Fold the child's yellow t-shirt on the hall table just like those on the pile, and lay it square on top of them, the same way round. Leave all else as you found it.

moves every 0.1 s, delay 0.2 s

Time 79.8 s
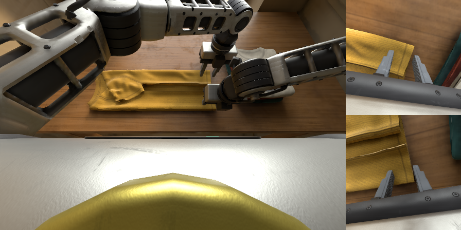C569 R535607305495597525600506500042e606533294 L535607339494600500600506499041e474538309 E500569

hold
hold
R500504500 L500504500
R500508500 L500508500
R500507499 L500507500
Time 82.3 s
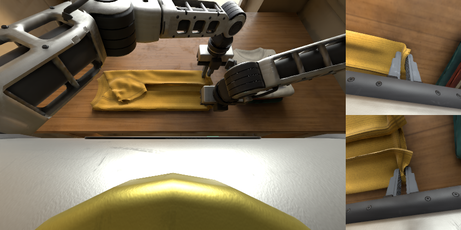C569 R533609306498597525600503500011e603534297 L534609339498600501600502499011e471539310 E500569

R501504500500500498500 L499504500499500498495e495498502
L499504500500500499495
R500503500 L499504500500500499500
hold
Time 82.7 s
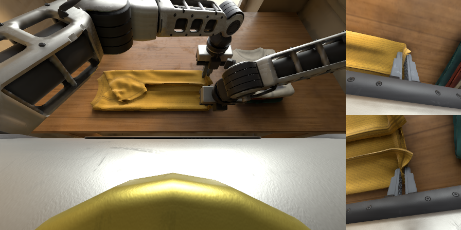C569 R533609306499597525600501500008e602534298 L533609339499600500600501499007e469539311 E500569

hold
hold
R501499500 L501500500
R502495500 L502495500
R503491500 L503489500
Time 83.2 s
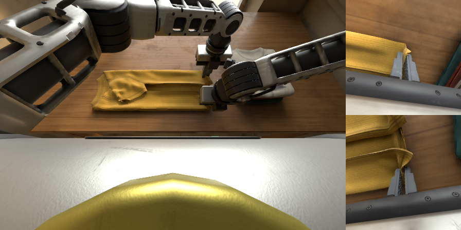C569 R533609306500597525600501500008e602534299 L533609339500600500600500499007e468538311 E500569

R503487500 L503485500
R503485500e502487498 L503484500
R503485499 L503485500
R503487499 L503487499
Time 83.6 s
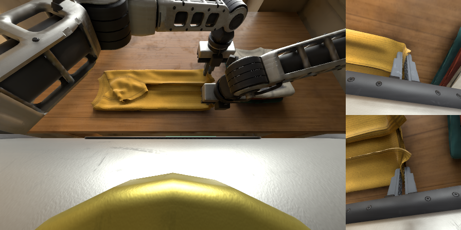C569 R534605305500597525600500500008e603531298 L534605339500600500600500499007e469536311 E500569

R502490500 L502490499
R501495500 L501494500
hold
hold
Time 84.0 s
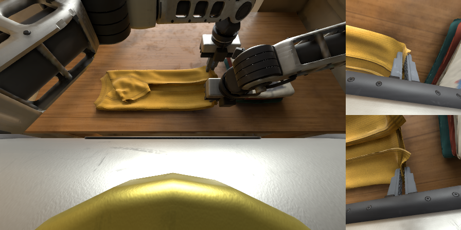C569 R535600305500597525600500500008e604527296 L535600338500600500600500499007e469533311 E500569

R500500500
R500499500500500499500 L500499500
R500496500500500497500 L501496500500500497500
R501493500500500494500 L501493500500500494500
R501490500500500493500 L501490501500500493500
